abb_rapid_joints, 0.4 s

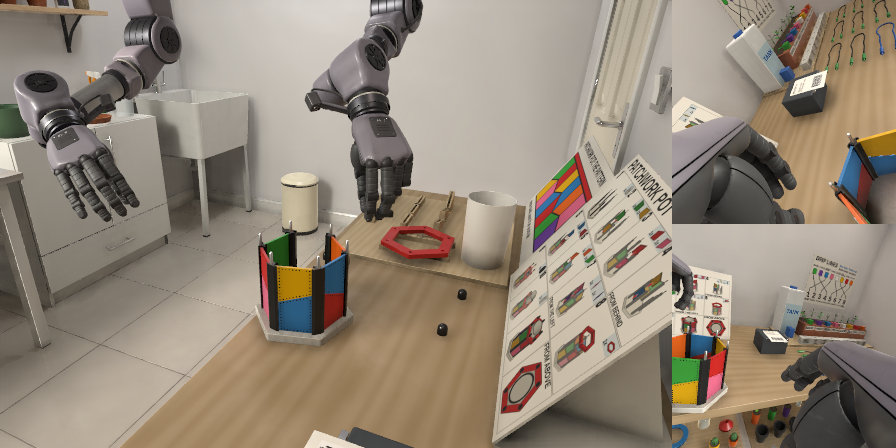R joints -7 -5 76 -124 63 111, 349 12 182, -16 43 -89, 63 73 24, 96, tips 15 -12 123, 26 105 124, 5 106 125, -16 106 122, -40 102 103. L joints -42 11 112 -27 -47 63, 227 376 189, 1 1 -100, -77 -63 -2, 18, tips 15 -31 124, 22 -63 125, 5 -64 125, -11 -41 66, -27 -38 60. Torso joints 732. Base. Camera 821 567 426, -85 -35 -39, -39 92 2
T_ROB_R: MoveAbsJ [-6.8,-4.6,76.1,-123.7,63.4,110.7], vmax, fine, tool0;
T_ROB_R: g_MoveTo 96.0;
T_ROB_R: Set_thumb [15.1,-12.0,123.1];
T_ROB_R: Set_index [25.9,105.5,124.4];
T_ROB_R: Set_middle [5.0,106.2,125.3];
T_ROB_R: Set_ring [-16.1,106.2,121.7];
T_ROB_R: Set_little [-39.7,102.0,103.2];
T_ROB_L: MoveAbsJ [-41.5,10.5,112.0,-27.3,-46.5,62.9], vmax, fine, tool0;
T_ROB_L: g_MoveTo 17.8;
T_ROB_L: Set_thumb [15.2,-30.6,124.5];
T_ROB_L: Set_index [21.9,-63.3,125.4];
T_ROB_L: Set_middle [5.0,-63.5,124.9];
T_ROB_L: Set_ring [-11.4,-40.6,65.8];
T_ROB_L: Set_little [-27.1,-38.0,59.5];
Set_torso [732.0];
Set_base [0.0,0.0,0.0];

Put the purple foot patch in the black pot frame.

T_ROB_R: Set_thumb [15.0,-11.9,123.1];
T_ROB_R: Set_index [25.9,105.4,124.4];
T_ROB_R: Set_ring [-16.1,106.2,121.8];
T_ROB_L: MoveAbsJ [-37.7,7.6,110.5,-32.3,-58.1,76.2], vmax, fine, tool0;
T_ROB_L: g_MoveTo 18.0;
T_ROB_L: Set_thumb [15.4,-30.7,124.4];
T_ROB_L: Set_index [22.3,-63.5,125.4];
T_ROB_L: Set_middle [5.0,-64.0,125.1];
T_ROB_L: Set_ring [-11.6,-40.7,65.3];
T_ROB_L: Set_little [-27.2,-38.0,58.8];
Set_base [-0.1,0.0,0.0];
